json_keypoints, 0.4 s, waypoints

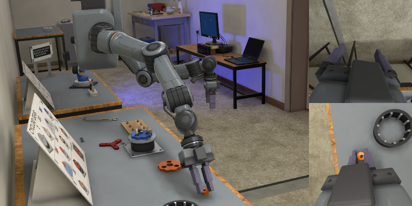R 346 -933 882, 15 -55 -82, -97 -26 -1, 22. L 539 -5 855, 0 0 -100, 0 -100 0, 94. Base. Camera 168 -2047 1488, 4 96 -28, 100 -6 -7
{"right": {"points": [327.3, -866.7, 980.1, 366.4, -927.7, 882.1, 325.4, -938.8, 881.9]}, "left": {"points": [539.1, -4.6, 974.7, 539.0, -61.5, 854.7, 539.0, 52.5, 854.8]}, "base": [0.0, 0.0, 0.000]}

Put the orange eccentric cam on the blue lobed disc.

{"right": {"points": [230.1, -763.9, 986.6, 258.0, -827.7, 888.3, 238.7, -832.9, 888.3]}, "left": {"points": [539.4, -4.4, 974.8, 539.4, -61.4, 854.8, 539.4, 52.6, 854.8]}, "base": [0.1, 0.1, 0.000]}
